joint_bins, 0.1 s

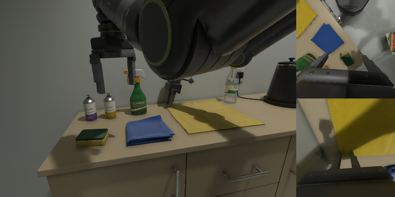R joints 42 32 35 40 -75 -62, 641 -452 22, 17 17 -97, -68 74 1, 28. L joints 58 -19 61 -5 -116 26, 599 -42 209, 0 0 -100, 0 100 0, 110. Torso joints 784. Camera 299 244 286, 55 -79 -29, -83 -56 -4

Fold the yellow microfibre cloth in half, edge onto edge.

129 128 123 130 131 124 66 128 128 127 128 128 128 255 128
